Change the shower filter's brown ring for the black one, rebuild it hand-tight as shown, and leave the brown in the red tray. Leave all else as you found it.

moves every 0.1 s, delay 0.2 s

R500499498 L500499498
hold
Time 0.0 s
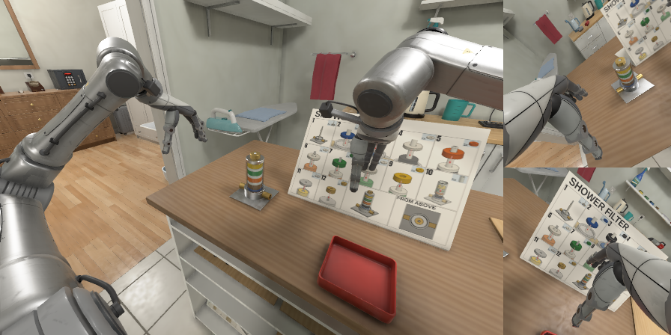C529 R565560351501600500557499582103t509490633i525612635m507613635r489613631e612522270 L455552381502600500442501419104t509510633i525388635m507387635r489387631e382559326 E535528

Lr499511501
Lr499545493
Li501500500r500564468
Lr501555443
Lr502526449
hold
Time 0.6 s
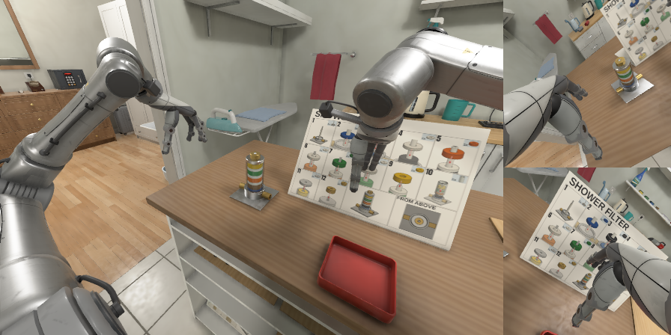C529 R565560351501600500557499582103t509490633i525612635m507613635r489613631e612522270 L455552381502600500442501419104t509510633i525388635m507387635r487431623e382559326 E535528

hold
Lt500498501i500501500r500499497
L503498499500503500500t501494501i500504501m500504500
L506498499500506500500t501491501i500508501m500507500
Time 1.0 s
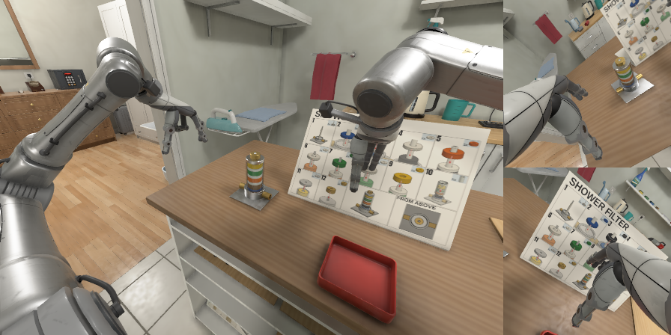C529 R565560351501600500557499582103t509490633i525612635m507613635r489613631e612522270 L455552381502600500442501419104t509510633i526388635m507387635r489457573e382559326 E535528

L510498499500510500500t502490500i500510500m500510500
L512498499501513500500t501493500i500511500m500511500
L515497500501516500500i500509499m500511500
L516497500500518499500t500498499i500509500m500511500
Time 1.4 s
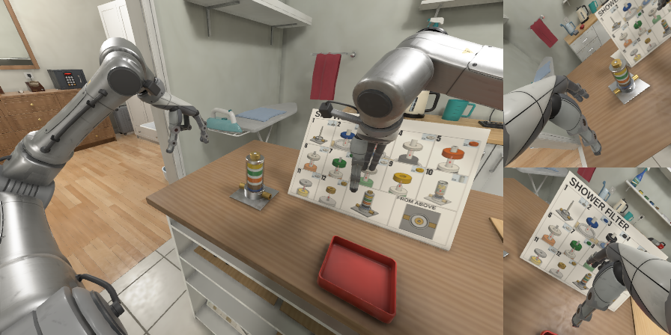C529 R565560351501600500557499582103t509490633i525612635m507613635r489613631e612522270 L456552381502600500437501422094t510504634i526394636m506393635r489456571e383557326 E535528

L516496500500519499500t501494500i500510500m500511500
L516496500500519499500t501491500i500505500m500505500
L517496500500519500500t502490500i500505500m500505500
L518496500500518500500t500501500i500501500m500501500
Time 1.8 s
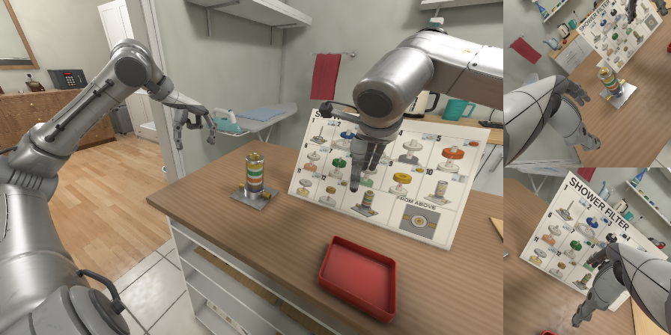C529 R565560351501600500557499582103t509490633i525612635m507613635r489613631e612522270 L463551382501600499419501441072t511496634i526408636m506408635r489456571e385553328 E535528

L518496499500518499500t500487499i499510499m500510498r500500499
L517496500501518499500t500500499i500501500m500501500r500501500
L516496500501519499500t501497500
L516497501500519499500t500501500r500500501
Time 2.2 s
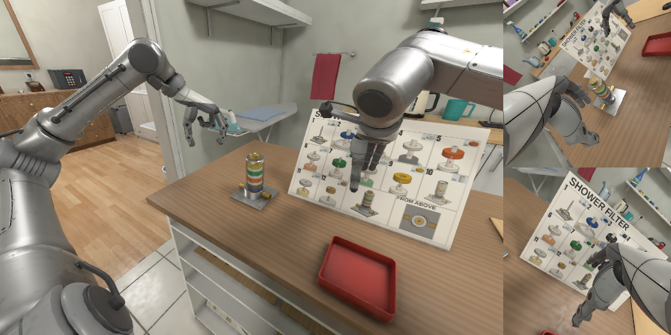C529 R565560351501600500557499582103t509490633i525612635m507613635r489613631e612522270 L470550382501600499406500465059t512489634i525414635m506413635r489456571e388545331 E535528

L517497501500518499500
L518498500500518500500t500499500
L518498500500518500500
L518497500500519500500
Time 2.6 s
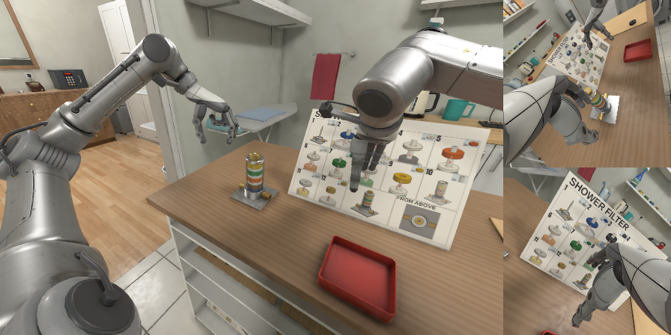C529 R565560351501600500557499582103t509490633i525612635m507613635r489613631e612522270 L477549383501600499400501491056t513485634i526413635m506413635r489457571e395545338 E535528

L517498500500519500500
L517500499500519500500
L517501499500518500500e525501515
L517500499500518500500e523494512
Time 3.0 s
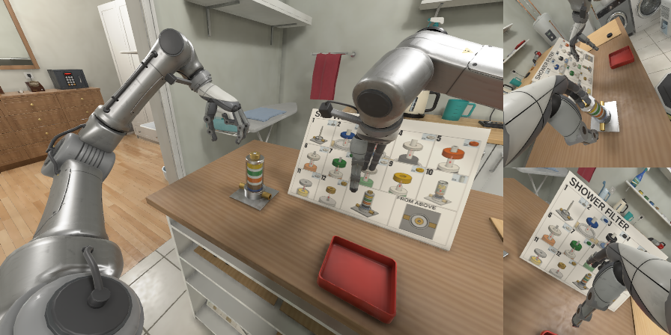C529 R565560350501600500557499582103t509490633i525612635m507613635r489613631e612522270 L484549384501600499402501518056t513485634i526413635m506413635r489456571e407550347 E535528

L516499499500518500500e523492511
L516500500500519500500e524493511
L516500501501519500500e525492511
L516501500501518500500e524492510
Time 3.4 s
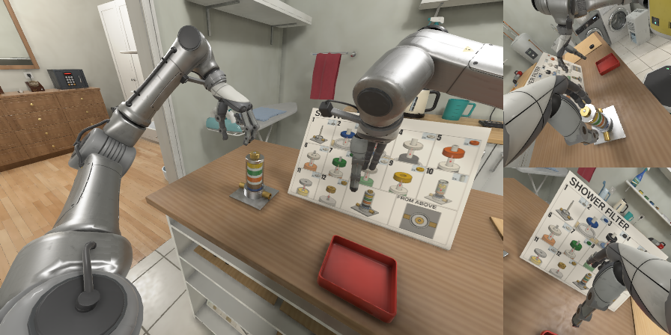C529 R565559350501600500557499582103t509490633i525612635m507613635r489613631e612521270 L491549384500600498410501543056t513485634i526413635m506413635r489456571e416548353 E535528

L516501500500518500500e525492509
L516500500500518500500e526491508
L514500500500517500500e525491507
L513500500500515500500e522491505
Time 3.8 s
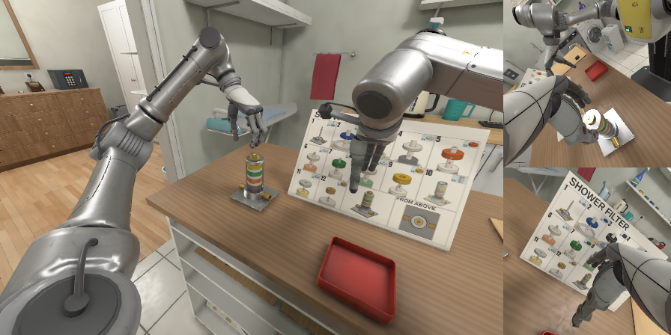C529 R565561350501600500557499582103t509490633i525612635m507613635r489613631e612522270 L497551384500600498424501565056t513485634i526413635m506413635r489456571e425546356 E535528

L510499499500512500500
L507500498501508500500e513494503
L504499498501504500500
hold
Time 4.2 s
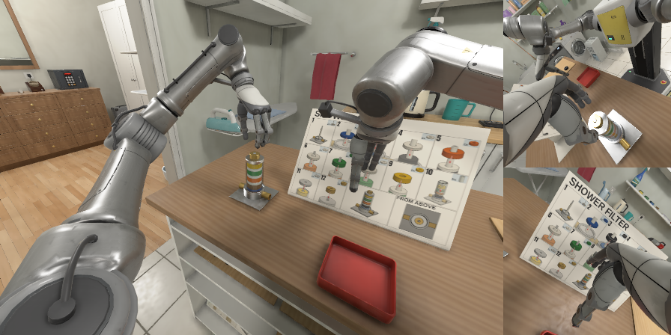C529 R565560350501600500557499582103t509490633i525612635m507613635r489613631e612521270 L502551385500600498440501580056t513485634i526413635m506413635r489456571e433541359 E535528

hold
L500499499500500500500
hold
hold
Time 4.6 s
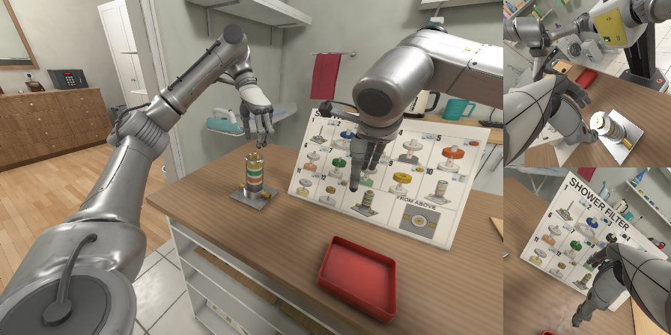C529 R565560350501600500557499582103t509490633i525612635m507613635r489613631e612521270 L503550385500600499443501582056t513485634i526413635m506413635r489456571e435540359 E535528

hold
hold
L500498497
L500498496
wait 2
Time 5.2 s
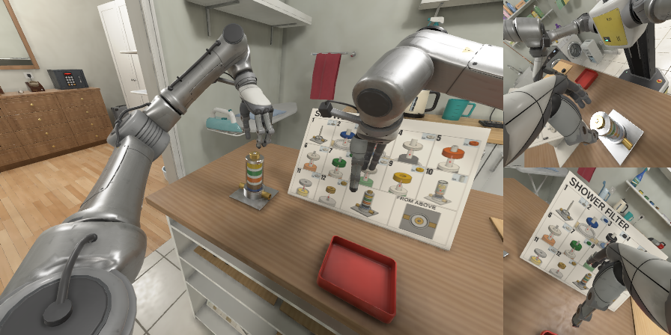C529 R565560350501600500557499582103t509490633i525612635m507613635r489613631e612521270 L503550385500600498443501582056t513485634i526413635m506413635r489456571e435540359 E535528

hold
L501502499
L501506499e499499500
L501511500e497497499
L501514500
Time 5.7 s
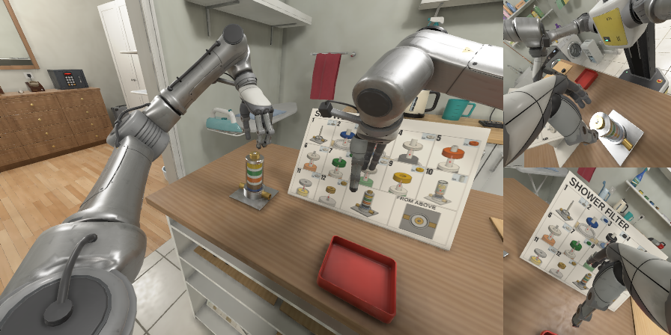C529 R565560350501600500557499582103t509490633i525612635m507613635r489613631e612521270 L503551385500600498443501582056t513485634i526413635m506413635r489456571e434540359 E535528

L501517500
L501516500
L500513499
L500508498
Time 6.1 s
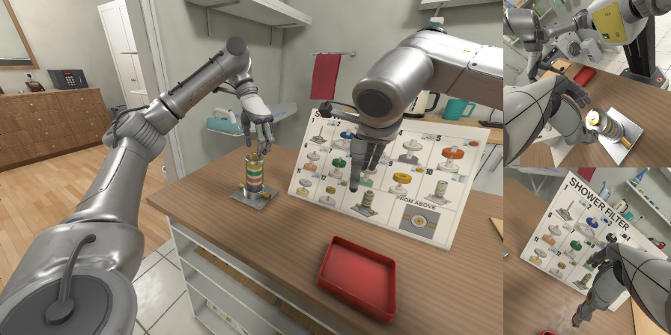C529 R565560350501600500557499582103t509490633i525612635m507613635r489613631e612522270 L504558385499600498443501582056t513485634i526413635m506413635r489456571e432541358 E535528

L500503497
hold
hold
hold
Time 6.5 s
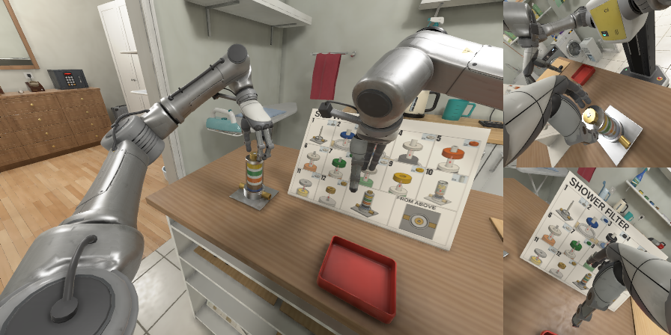C529 R565560350501600500557499582103t509490633i525612635m507613635r489613631e612522270 L504561385499600498443501582056t513485634i526413635m506413635r489456571e431543358 E535528

L500499499t501496500i500503500m500503500
Lt501495500i500505500m500505500
Li500505500
Lt501496500i500505500m500505500
Lt501496500i500505500m500505500
Li500505500m500505500
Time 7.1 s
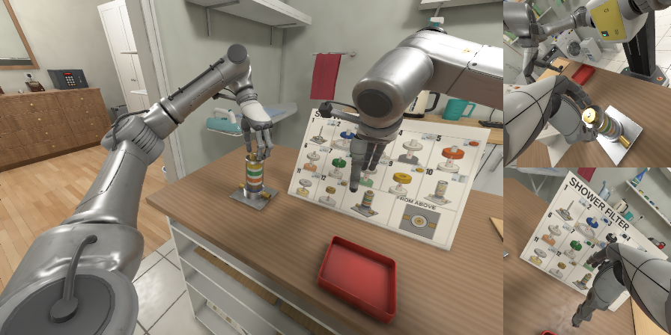C529 R565560350501600500557499582103t509490633i525612635m507613635r489613631e612522270 L504561385500600498443501582047t513481634i526417636m506417635r489456571e431543358 E535528

Lt501497500i500505500m500505500
Lt501496500i500505500m500505500
Li500505500m500505500
Lt501496500i500505500m500505500
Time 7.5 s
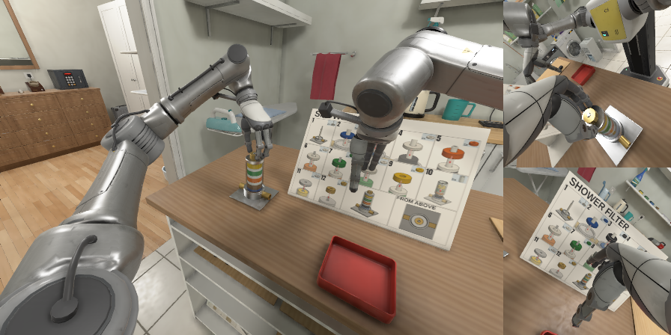C529 R565560350501600500557499582103t509490633i525612635m507613635r489613631e612522270 L504561385500600498443501582038t514477634i526423636m506423635r489456571e431543358 E535528

Lt501496500i500505500m500505500
Li500501500m501500500
Lt501496500
Lt500499500i500503499m500502499
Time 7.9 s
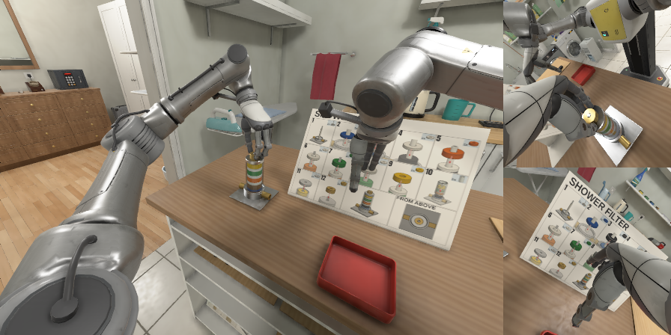C529 R565560350501600500557499582103t509490633i525612635m507613635r489613631e612522270 L504561385500600498443501582029t515473634i526428636m506428636r489456571e431543358 E535528

Lt502481495i498513497m499513496r500500498
Lt504463484i497523492m499522490r500500497
Lt507451473i496529488m499527486r500500497
Lt507451474r500500497
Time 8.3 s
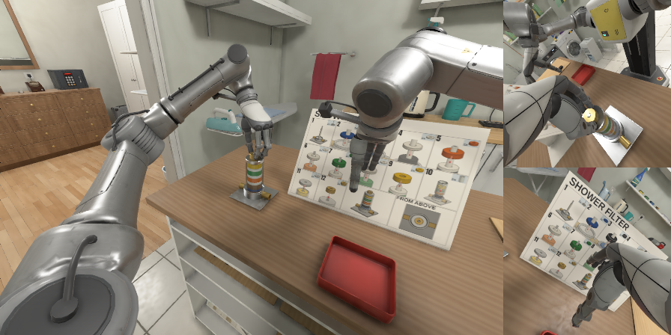C529 R565560350501600500557499582103t509490633i525612635m507613635r489613631e612522270 L504561385500600498443501582024t515470634i526430636m506430635r489456570e431543358 E535528

Lt507451473i492528488m500526487r500500497
Lt506453474i487520491m504526487r500500497
Lt506453474i487521490r500499497
Lt506453474i490525488r500499497
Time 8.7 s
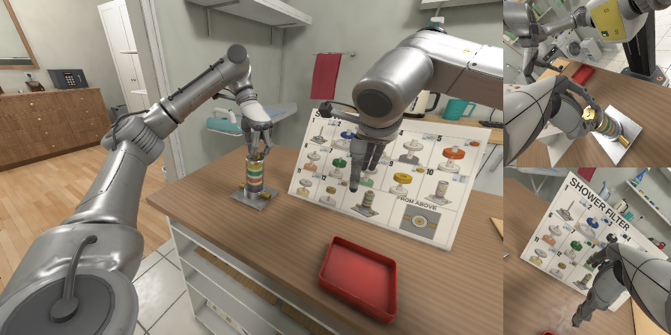C529 R565560350501600500557499582103t509490633i525612635m507613635r489613631e612521270 L504561385500600498443501582016t516466633i533436634m501432634r489456567e431543358 E535528

Lt506453473i495531486r500499497
Lt506451473m500526486r500499497
Lt506451473
Lt506451472m498526486r500499498
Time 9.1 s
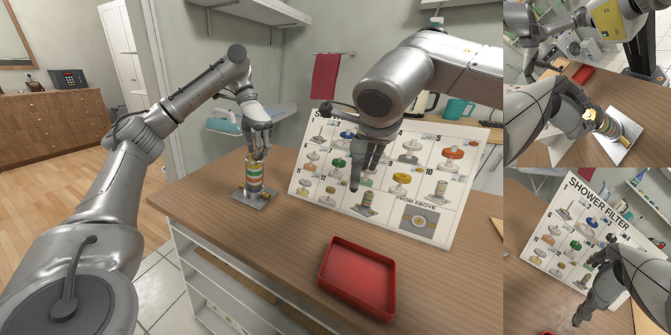C529 R565560350501600500557499582103t509490633i525612635m507613635r489613631e612522270 L504561385500600498443501582022t516468634i525430636m506431635r489455563e431543358 E535528

Lt506451472r500499499
Lt506451473r500499499
Lt507451473
Lt507451472
Lt507451472
Lt507451472
L498499498500498500500t507451472
L498499498500495500500t507451472
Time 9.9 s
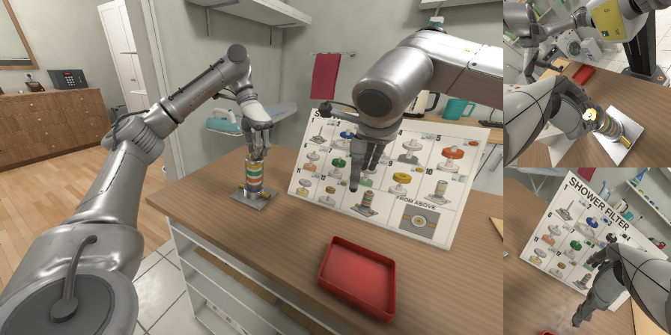C529 R565560350501600500557499582103t509490633i525612635m507613635r489613631e611521270 L504561385500600498443501582021t515468634i528431636m508431635r489453560e431543358 E535528

L498499498500491500500t507451472
L498499498500487501500t507451472
L499499498500485501500t507451473e487496494
L498499498500484500500t507451472
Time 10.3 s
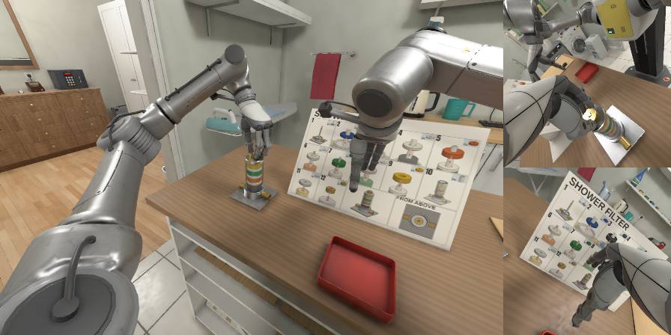C529 R565560350501600500557499582103t509490633i525612635m507613635r489613631e611521270 L504561385500600498436502577021t515468634i528431636m508431635r489453560e429543357 E535528

L498499498500485500500t507451472
L498499498500488500500t507451472
L499499498501492500500t507451472
Lt507451472
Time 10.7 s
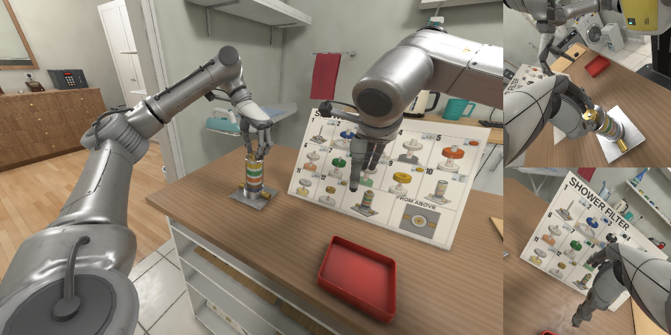C529 R565560350501600500557499582103t509490633i525612635m507613635r489613631e611521270 L504561385501600498423502564021t515468634i528431636m508431635r489453560e423541355 E535528

Lt508451472
Lt508451472
Lt508451472
L499499498500495501500t508451472
L499499497500487501500t508451472
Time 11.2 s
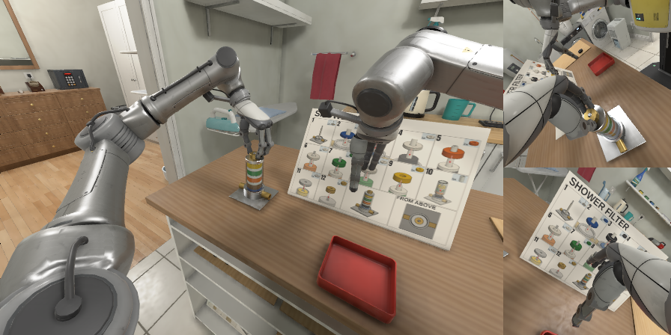C529 R565560350501600500557499582103t509490633i525612635m507613635r489613631e611521270 L504561386501600498419502558021t515468634i528431636m508431636r489453560e421541354 E535528

L499499497500476500500t508451472
L499499498500465500500t508451472
L499499497500459500500t508451472
L499499497500457500500t508451472
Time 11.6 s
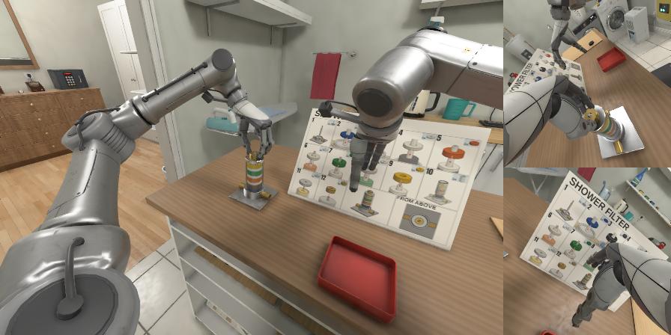C529 R565560350501600500557499582103t509490633i525612635m507613635r489613631e612521270 L504561386501600498407502537021t515469634i528431636m508431635r489453560e416540351 E535528

L499499497500456500500t508451472
L500498497500455500500t508451472
L500498497501456500500t508451472
L501499497501456500500t509451472
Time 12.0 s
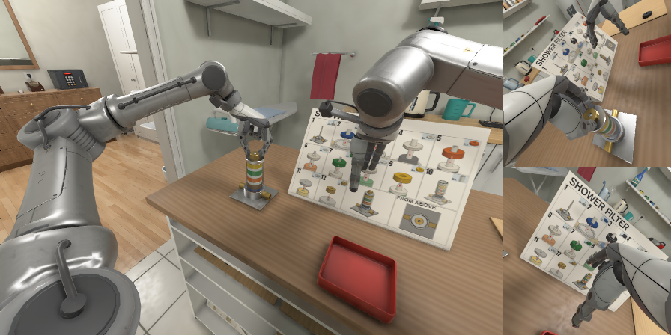C529 R565560350501600500557499582103t509490633i525612635m507613635r489613631e612521270 L504561386501600499403501478021t515468634i528431636m508431635r489453560e405535344 E535528

L501499497500456500500t509451472e505496503
L501498497500456500500t509451472
L502498498500456500500t509451472
L502498498500456500500t509451472
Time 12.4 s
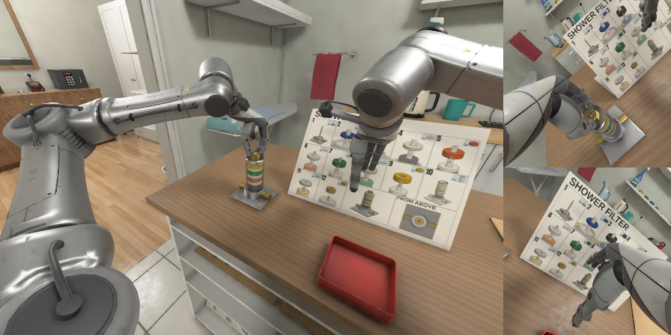C529 R565560350501600500557499582103t509490633i525612635m507613635r489613631e612522270 L504561386502600499434501425021t515469634i528431636m508431635r489453560e403533341 E535528

L502498498500456500500t509450472
L502498498500456501500t509450472e539499522
L503498498500456501500t509450472e540488517
L503498499500456501500t509450472e539475510
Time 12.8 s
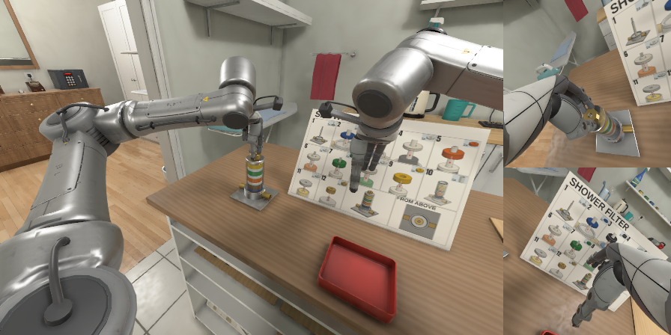C529 R565560351501600500557499582103t509490633i525612635m507613635r489613631e612522270 L503561386503600501490501401021t515469634i528431636m508431635r489453560e412533348 E535528

L502498499500461501500t509450472e534471505
R501499499 L501498499500469501500t509450472e527474502
L501498499501479501500
hold
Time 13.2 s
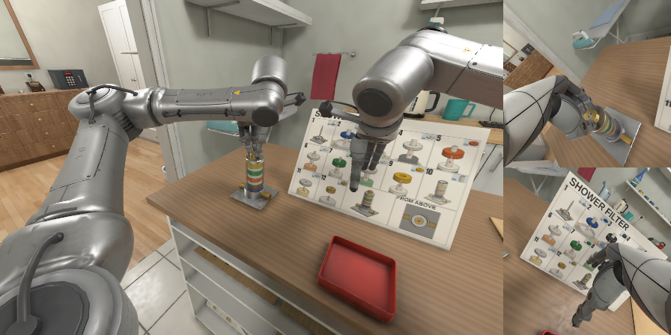C529 R565560351501600500557499582103t509490633i525612635m507613635r489613631e612522270 L503561386501600501545501411021t515469634i528432636m508431635r489453560e426525352 E535528

L501498500500497500500
hold
hold
Lt505472490i496516495m498514494
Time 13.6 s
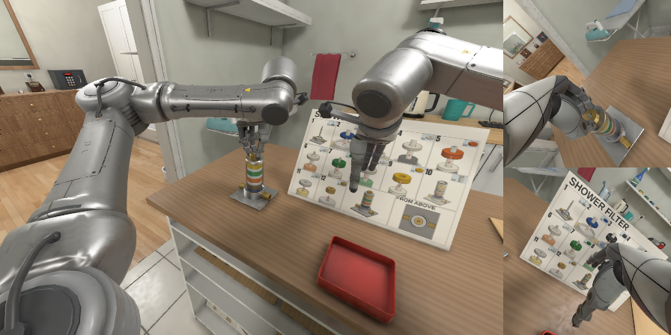C529 R565560351501600500557499582103t509490633i525612635m507613635r489613631e612522270 L503561386500600502557501418021t515469634i528432636m508431635r489453560e430522353 E535528

Lt500501500i500501500m500501500
Li500499500m500499500
Lm501499500
Lt500499500i500499500m501499500
Li500499500m500499500
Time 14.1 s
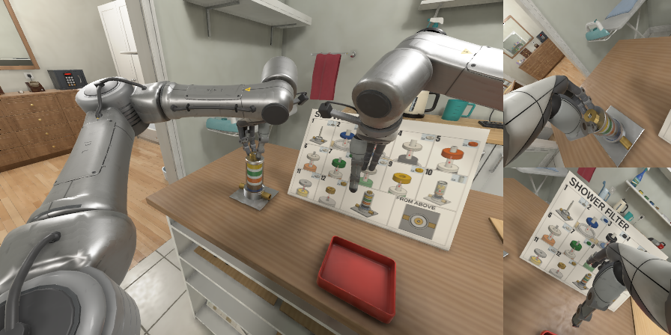C529 R565560351501600500557499582103t509490633i525612635m507613635r489613631e612522270 L503561386500600502557501418025t515472634i528431636m508431636r489453560e431522353 E535528

Lt500503499i500495500m500495500r500500501
Lt499505499i499493499m499491499r500502505
Lt499506499i499493499r500503507
Lt500503501i498496500m499497500r500503507
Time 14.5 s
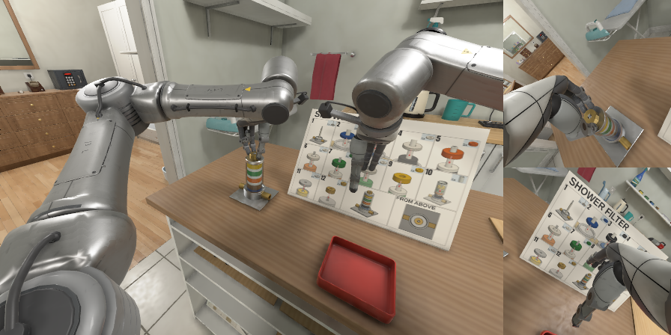C529 R565560351501600500557499582103t509490633i525612635m507613635r489613631e612522270 L503561386500600502557501418030t515474634i528427636m508427636r489453561e431522353 E535528

Lt500500501r500501506
hold
Lt500498500
Lr500500501
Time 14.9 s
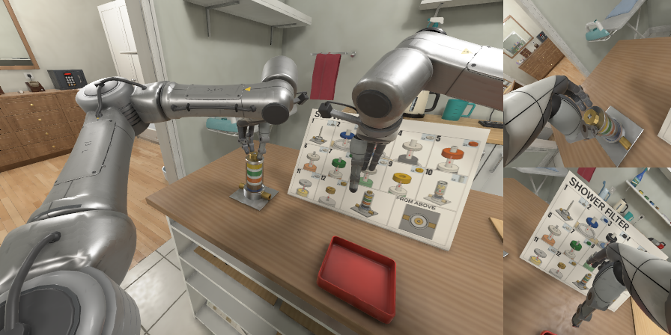C529 R565560351501600500557499582103t509490633i525612635m507613635r489613631e612522270 L503561386500600502557501418040t514478634i526422635m507422635r489457569e431522353 E535528

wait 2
L500499498500511500500e491492493
L500499498500523500500
L500498498500538499500e467500486
L500499499500548499500
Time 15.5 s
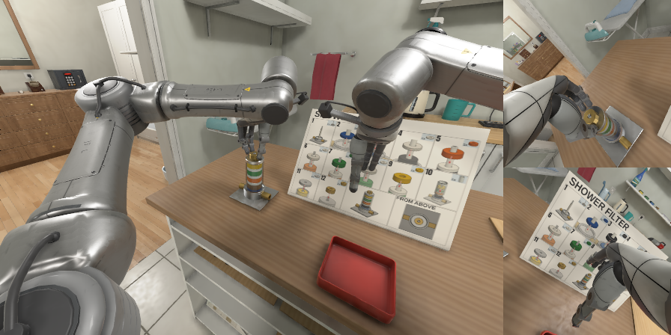C529 R565560351501600500557499582103t509490633i525612635m507613635r489613631e612522270 L503561386500600502556501417038t514476634i526422636m507422635r489457571e429520352 E535528

L499498499500554499500
L499498499500555499500
L499498498501555499500
L500499498501556499500
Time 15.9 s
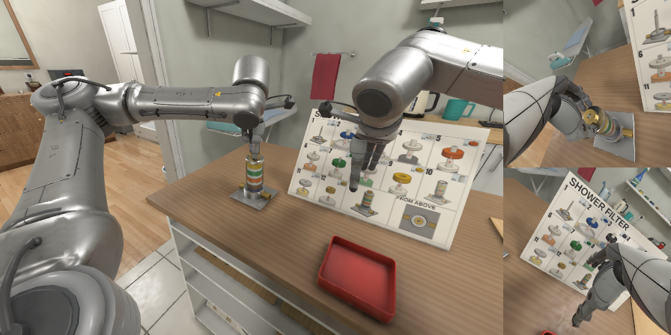C529 R565560351501600500557499582103t509490633i525612635m507613635r489613631e612522270 L504561386501600500493500400038t514476634i526422636m507422635r489457571e414522345 E535528

L500499499500556498500
L500498500499555498500
L500498500500554498500
L500498500500554498500
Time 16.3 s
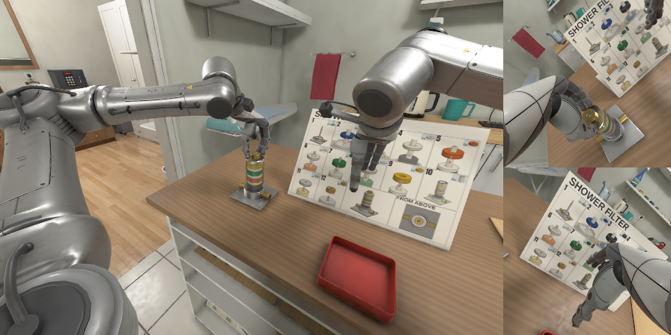C529 R565560351501600500557499582103t509490633i525612635m507613635r489613631e612522270 L504561386500600500432500427038t514476634i526422636m507422635r489457571e403524338 E535528

L500498499500555499500
L501498498499556500500e536506526
L502498498499556500500
L502498498499555500500
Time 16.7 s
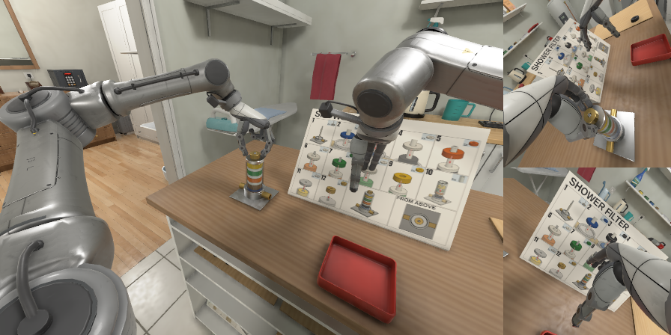C529 R565560351501600500557499582103t509490633i525612635m507613635r489613631e612522270 L504561386501600499400501495038t514476634i526422636m507422635r489457571e407526342 E535528

L502499499499555500500e554507527
L501499499499554501500
L501499498500545501500e547501517
L501500498500533501500
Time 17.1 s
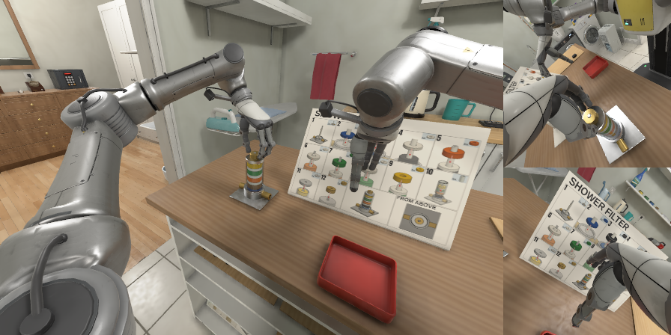C529 R565560351501600500557499582103t509490633i525612635m507613635r489613631e612521270 L504560385501600499432501573038t514476634i526422636m507422635r489457571e424529352 E535528

L500499498500518501500
hold
hold
hold
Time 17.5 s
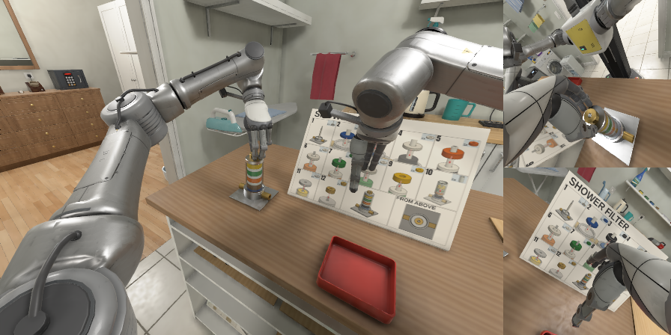C529 R565560350501600500557499582103t509490633i525612635m507613635r489613631e611522270 L504561385500600499474502596038t514476634i526422636m507422635r489457571e437529357 E535528

Lt500498500i500502500m500502500
Lt501495500i500505500m500505500
Li500505500m500505500
Lt501495500i500505500m500505500
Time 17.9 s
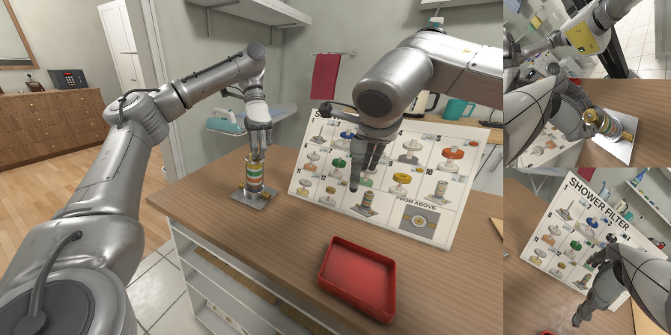C529 R565560350501600500557499582103t509490633i525612635m507613635r489613631e612522270 L504561385499600498475501597036t514476634i526423636m507423636r489457571e437529357 E535528

Lt501496500i500505500m500505500
Lt500501500i500506500m500505500
Lt500496499i500503499m500503499
Lt501484496i499507498m499507497r500500498
Lt503473491i498511496m499511495r500500497
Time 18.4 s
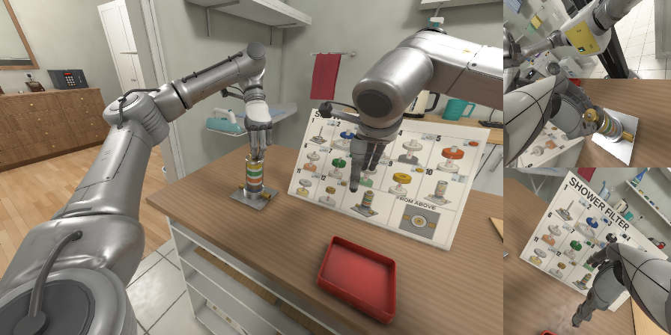C529 R565560350501600500557499582103t509490633i525612635m507613635r489613631e612522270 L504561385499600498474501597027t515472634i526429636m507429636r489457571e437529357 E535528

Lt503471490i498513496m499512495r500500497
Lt503472490i498515495m500514494r500500497
L500498498500499500500t503473490r500500497
L499498498500490500500t502473490r500500497
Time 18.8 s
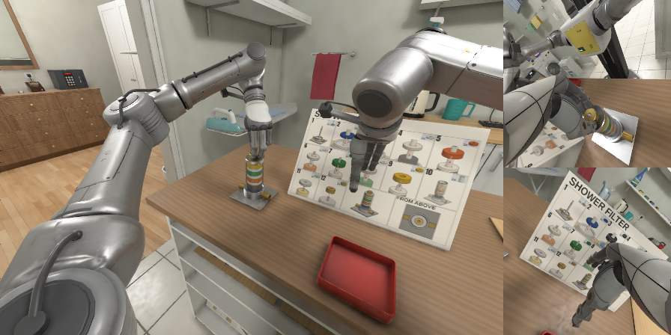C529 R565560351501600500557499582103t509490633i525612635m507613635r489613631e612522270 L504561385499600498475501597023t515469634i526429636m506430635r489457568e437529357 E535528

L499498498500478500500t502472490r500499497
L499498497501463500500t502473490r500499497
L499498497501452500500t502472490r500499497e458493483
L499498497500447500500t503472490m499513495r500499497
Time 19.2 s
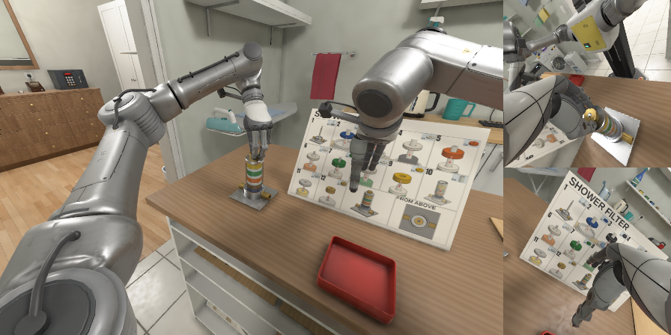C529 R565560350501600500557499582103t509490633i525612635m507613635r489613631e611522270 L504561385499600498461502592023t515469634i526429635m507430635r489456565e434529356 E535528

L499498498500445499500t503472490
L499498498500445499500t503472490r500499499
L499498497501445499500t503472490r500498499
L500498497501446499500t503472490
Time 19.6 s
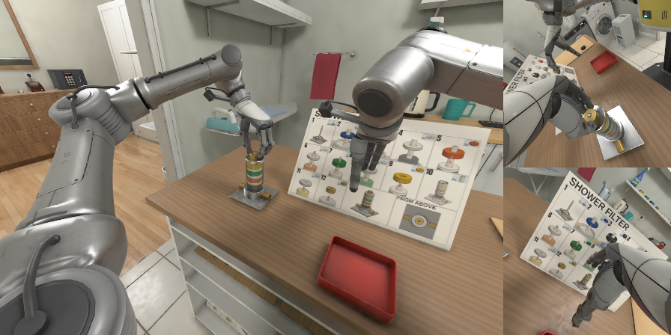C529 R565560350501600500557499582103t509490633i525612635m507613635r489613631e612521270 L504561385499600498410500545023t515469634i526430635m507431635r489455561e416526348 E535528

L500497497501446499500t503472490
L500497497501446499500t503472490e487494488
L501497497501446499500t502472490
L501497497501445499500t502472490
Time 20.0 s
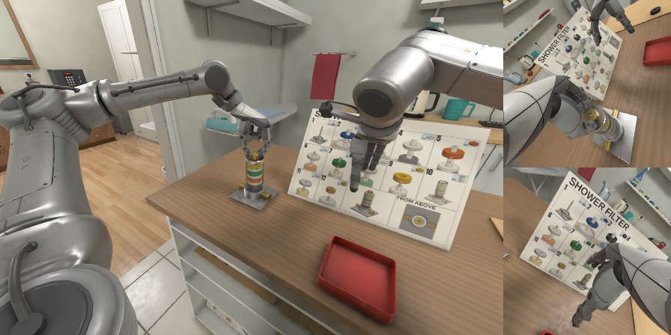C529 R565560351501600500557499582103t509490633i525612635m507613635r489613631e612522270 L504561386500600498405500470023t515469634i526430635m507431635r489453560e404524339 E535528

L502497498501445500500t502473490
L502497498502445500500t502472490
L502497498502446500500t502472490e539492522
L502497498501446501500t502472490m500511495
